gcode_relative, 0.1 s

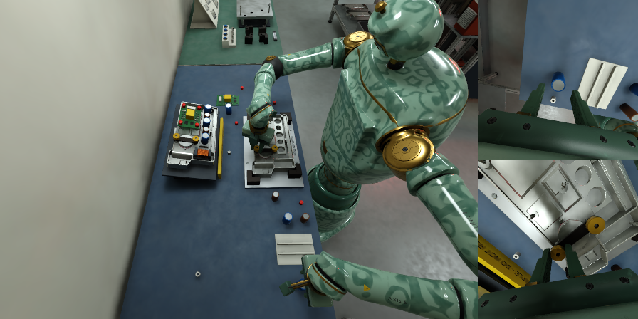R 442 24 87, 0 0 -100, -89 46 0, 25. L 321 505 88, 0 0 -100, 1 -100 0, 47. Base. Camera 504 557 819, 1 -55 -84, -100 0 -1

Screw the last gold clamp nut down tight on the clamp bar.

T1 G91 G1 X0.0 Y0.0 Z0.0 A0.0 B0.0 C0.0 S16.1
